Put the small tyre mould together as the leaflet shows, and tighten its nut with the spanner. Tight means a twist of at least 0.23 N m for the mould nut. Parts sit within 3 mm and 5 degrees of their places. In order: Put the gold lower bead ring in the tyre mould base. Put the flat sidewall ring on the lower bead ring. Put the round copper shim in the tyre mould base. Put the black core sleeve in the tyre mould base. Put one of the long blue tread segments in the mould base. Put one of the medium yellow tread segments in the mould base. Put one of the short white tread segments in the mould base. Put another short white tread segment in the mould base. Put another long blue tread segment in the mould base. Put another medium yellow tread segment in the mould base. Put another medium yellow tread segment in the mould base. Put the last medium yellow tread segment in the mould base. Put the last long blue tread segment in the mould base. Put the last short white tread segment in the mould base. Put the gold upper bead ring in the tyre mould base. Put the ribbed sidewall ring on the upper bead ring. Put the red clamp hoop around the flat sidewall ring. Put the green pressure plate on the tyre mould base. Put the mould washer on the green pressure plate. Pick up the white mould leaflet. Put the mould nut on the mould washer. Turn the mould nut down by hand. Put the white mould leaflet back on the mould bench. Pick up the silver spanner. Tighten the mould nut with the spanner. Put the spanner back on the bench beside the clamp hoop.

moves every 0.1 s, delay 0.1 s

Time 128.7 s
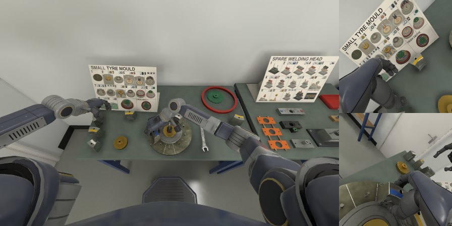C556 R477657321491600498405490470037t514520624i523573626m508573626r490543556l478541551e569608290 L407634336500600500483500401071t515496624i524410625m506410625r490460566l479461559e371555242 E500556

Rt500498500i499504500m500503500 L461523480500498500500e501507479
R501497499t500493500i500507500m500508500r500499502l500499501 L463523481500498500500e502511481
R502485499t500491500i501507500m499508500r500498504l500499504 L472521485e502515483
R501473499t501494500i501504500m499504500r500499503l500499503 L481517489e502515490
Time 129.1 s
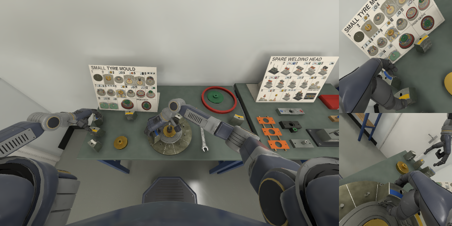C556 R477658321491600498405491470045t514517624i522577626m508577626r490543557l478541551e569608290 L392644329501600500486500401074t515498624i524409625m506409625r490460566l479461559e372558235 E500556

R501468499t501498500r500499506l501499505 L491509494e501508496
R502466500m499500499l501499504e504486511
R504467500t500501500r500499505l501499504e505487511
R508468500500502500500m499500500r500500502e507489507
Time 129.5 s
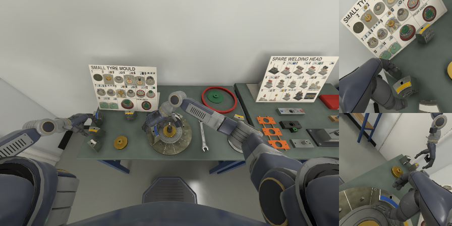C556 R477644321491600498405491470055t515512624i523581626m507581625r490541563l478539557e571604294 L386648326501600500486500401074t515498624i524409625m506409625r490460566l479461559e372562232 E500556

R520474501499508500500r500500502e517496496
R533481504500516499500r500500501e528502484
R547490506500522499500e535509472
R556495507500525499500e537512462
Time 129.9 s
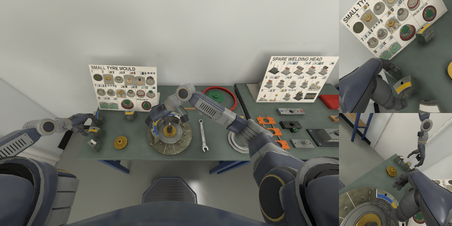C556 R486633323492600499402492483054t515512624i523581626m506581625r490540566l479539559e580602292 L386649326501600499486500401074t515498624i524409625m506409625r490460566l479461559e372561232 E500556

R559497508500527498500e533511458
R559497508499527498500e527509458
R559497508499527498500
R559497509499527498500
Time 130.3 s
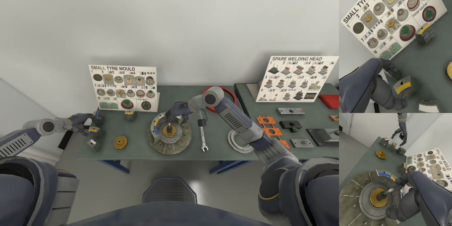C556 R514630327493600502404493528054t515512624i523581626m506581625r490540566l479539559e596608269 L386648326500600500486500401074t515498624i524409625m506409625r490460566l479461559e372561232 E500556

R559497509499526498500
R560497509499526498500e509503467
R560497509499527498500e507501471
R559497509499527498500e505501476
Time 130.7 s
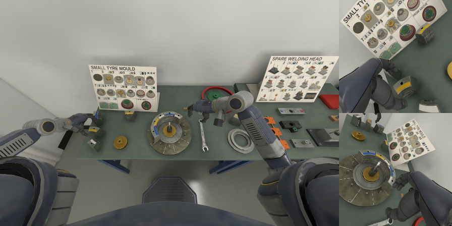C556 R537629331496600503421495561054t515512624i523581626m506581625r490540566l479539559e599610256 L386648326501600500486500401074t515498624i524409625m506409625r490460566l479461559e372561232 E500556

R559497509499527499500e504500481
R559497509498527499500
R559497509498527499500
R556498508499525499500
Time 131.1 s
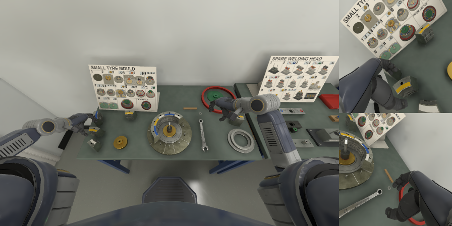C556 R564628335498600501453498588054t515512624i523581626m506581625r490540566l479539559e601610247 L386648326500600500486500401074t515498624i524409625m506409625r490460566l479461559e372561232 E500556

R544503506499520499500
R530507504499513499500
R515505502500506499500e501498498
hold
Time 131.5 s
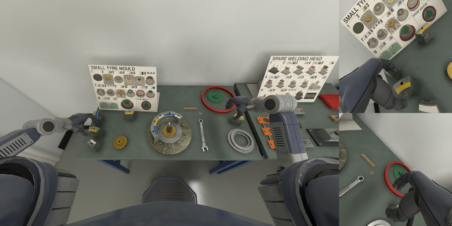C556 R583629338499600500482500598054t515512624i523581626m506581625r490540566l479539559e600611244 L386648326500600500486500401074t515498624i524409625m506409625r490460566l479461559e372561232 E500556

hold
hold
hold
hold
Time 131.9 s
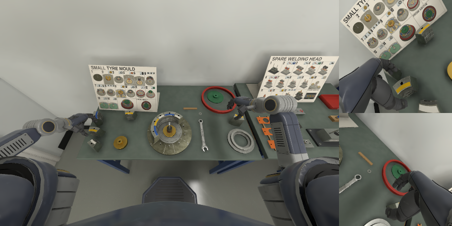C556 R584630339500600500483500599054t515512624i523581626m506581625r490540566l479539559e601610243 L386648326500600499486500401074t515498624i524409625m506409625r490460566l479461559e372562232 E500556

hold
R500500499
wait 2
L501511499t500495500i500505500m500504500
L502522499501499500500t500488500i500513500m500512500
L502525500t500488500i500513500m500512500
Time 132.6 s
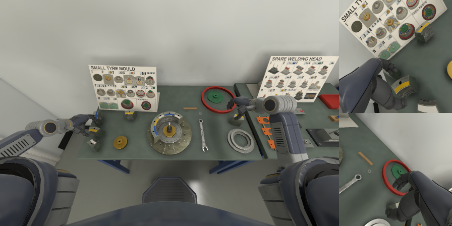C556 R584630339500600500483500599054t515512624i523581626m506581625r490540566l479539559e601610243 L386652326500600500486500401069t515495624i524412625m506411625r490460566l479461559e372563232 E500556

L500523500t500489500i500512500m500512500
L500518499t500490500i500512500m500512500e501509506
L500513498500500501500t500491500i500512500m500512500e500504506
L500507498i499500500m500512500e501505502
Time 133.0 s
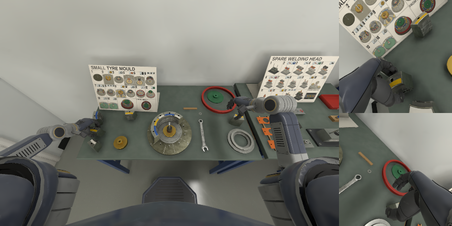C556 R584630339500600500483500599054t515512624i523581626m506581625r490540566l479539559e601610243 L387661327500600500487501401040t515482625i524428626m506427625r490460566l479461559e373570234 E500556

Lt501485497i498507498m500506498r500500499l500500499e501504500
Lt503467490i498515495m499512494r500500497l500500497
Lt505455481i498522492m499519490
Lt505458482i498522493r500500497l501500497
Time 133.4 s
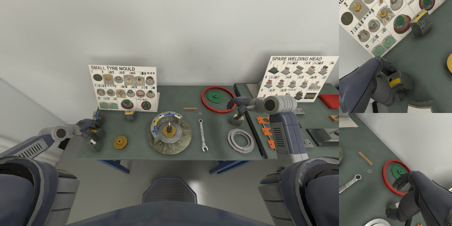C556 R584630339500600500483500599054t515512624i523581626m506581625r490540566l479539559e601610243 L386662326500600501487501401035t515479624i524429625m506429625r490460563l479461557e373571234 E500556

Lt505457482i497525492m499523491r500500497
Ll501499498
Lr500500497l500500498
hold
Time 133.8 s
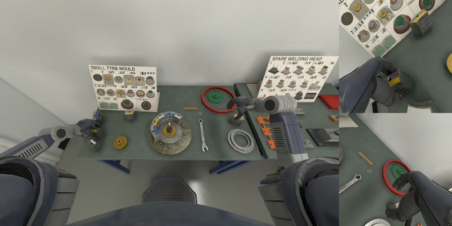C556 R584630339500600500483500599054t515512624i523581626m506581625r490540566l479539559e601610243 L386662326500600501487501401034t515478624i523429625m505429625r490460561l479460555e373571234 E500556

Lt504457482i498526492r500499497l500500498
hold
hold
Lr499499499l500499499
hold
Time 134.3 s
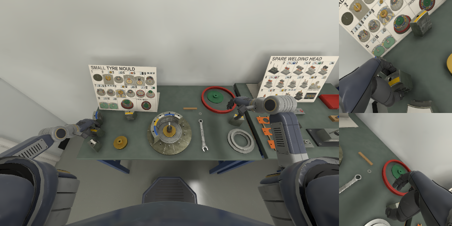C556 R584630339500600500483500599054t515512624i523581626m506581625r490540566l479539559e601610243 L386662326500600501487501401034t515478624i524429625m505429625r490458557l479459552e373571234 E500556

hold
L500495499r500499499l500499499
L500489499
L500478500
L500469499e497479497
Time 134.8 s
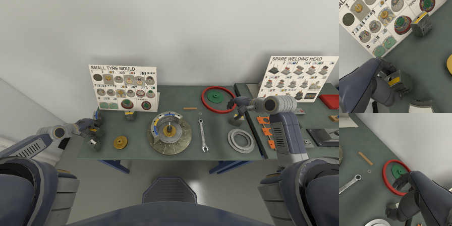C556 R584630339500600500483500599054t515512624i523581626m506581625r490540566l479539559e601610243 L387660326500600500487500401034t515478624i524429626m505429625r490458556l478459551e373570234 E500556

L501464499e497476497
L502463499e498477496
L501464500e499479495
L501465500e500481497
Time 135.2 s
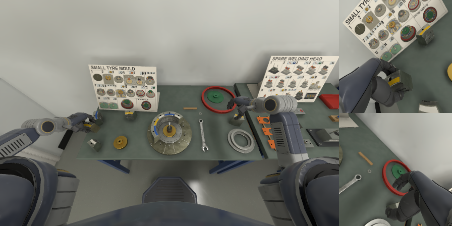C556 R584630339500600500483500599054t515512624i523581626m506581625r490540566l479539559e601610243 L386643326500600500487500401034t515478624i524429626m505429625r490458556l478458551e372557231 E500556

L503466499e501479496
L505467499e501479497
L511469499500501500500e501480497
L520471498500504499500t503457482r500499499e502483500
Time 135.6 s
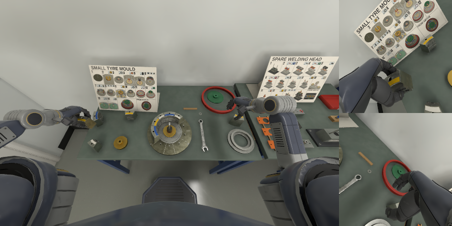C556 R584630339500600500483500599054t515512624i523581626m506581625r490540566l479539559e601610243 L388631326500600500487500401034t515478624i524429626m505429625r490458556l478458551e372551229 E500556

L532475498500511500500
L544481497500519500500
L553489498501522499500e497504511
R500500499 L558496497501521499500e497504520
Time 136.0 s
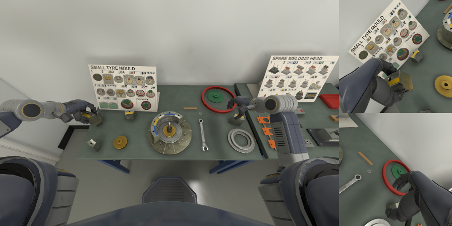C556 R584629339500600500483500599054t515512624i523581626m506581625r490540566l479539559e601610244 L404621326500600500466500406034t513478624i524430626m505429626r490457556l478458551e372546230 E500556

L559498497501520500500e497503525
L559499497500521500500e498505532
L559498497500521499500e499504536
L559498497501520499500e502506540
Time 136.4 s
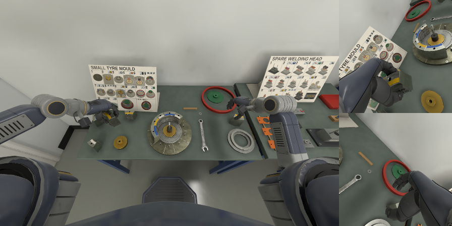C556 R584630339500600500483500599054t515512624i523581626m506581625r490540566l479539559e601610243 L433621325501600501435501424034t513478624i524430626m505429626r490457556l478458551e371548245 E500556

L559498496501520499500t506458482m500524489e505506544
L559498496500521499500e509508549
L559498497500521499500e514506553
L558498497500520499500e519509553
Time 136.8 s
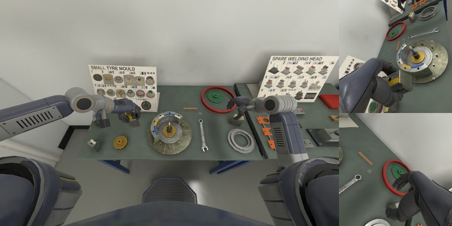C556 R584630339500600500483500599054t515512624i523581626m506581625r490540566l479539559e601610243 L460621323502600501414502449034t513478624i524430626m505429626r490457556l478458551e375551267 E500556

L558498497501520499500e524510552
L558498497501521499500e530510552
L558498497500521499500e535512550
L559498496500520499500t507458482e540512547
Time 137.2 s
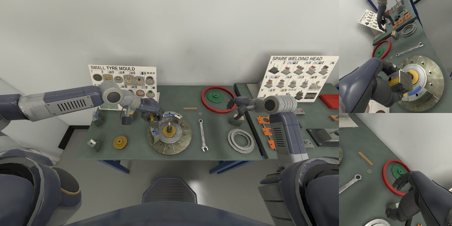C556 R584630338500600500483500599054t515512624i523581626m506581625r490540566l479539559e601610243 L482621323503600500403502475034t513478624i524430626m505429626r490457556l478458551e384554284 E500556

L558498496501520499500e546514543
L557499497501521499500e549515538
L555505497500522499500e553518533
L551512497500521499500e554521526
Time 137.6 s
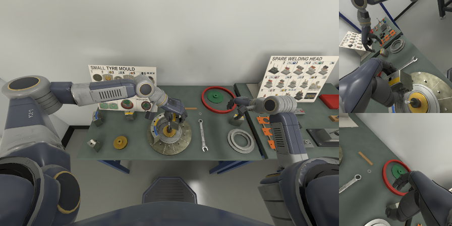C556 R584630338500600500483500599054t515512624i523581626m506581625r490540566l479539559e600610243 L511622322503600499401503512034t514478624i524429626m505429626r490457556l478458551e410562307 E500556

L539522497500515499500e542523515
L525531497500507499500e528523506
L512537498e516524500
L503539499501500499500e510524497
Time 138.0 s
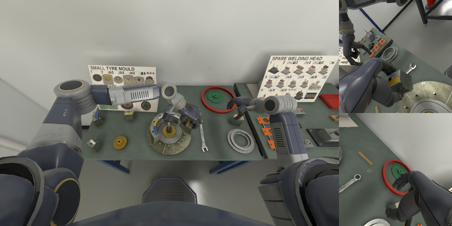C556 R584630338500600500483500599054t515512624i523581626m506581625r490540566l479539559e600610243 L524634321503600498404504526034t514478624i524429626m505429626r490457556l478458551e423569311 E500556

L499537499e506522495
L498532499e505519495
L499518499e503511497
hold
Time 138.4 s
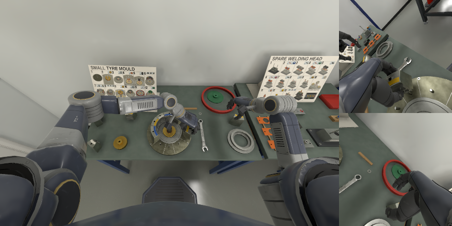C556 R584630338500600500483500599054t515512624i523581626m506581625r490540566l479539559e600610243 L525650321504600498404504526034t514478624i524429626m505429626r490457556l478458551e427580309 E500556

L499497499
hold
hold
hold
hold
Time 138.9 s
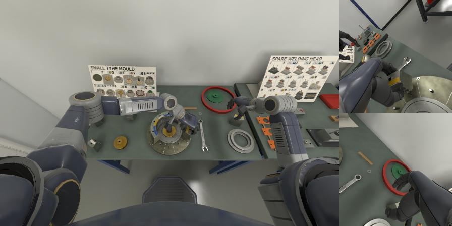C556 R584630338500600500483500599054t515512624i523581626m506581625r490540566l479539559e600610243 L525650321504600498404504526034t514478624i524429626m505429626r490457556l478458551e427580309 E500556

L498497499
hold
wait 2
L493500501499498498500
L488501503499497496500
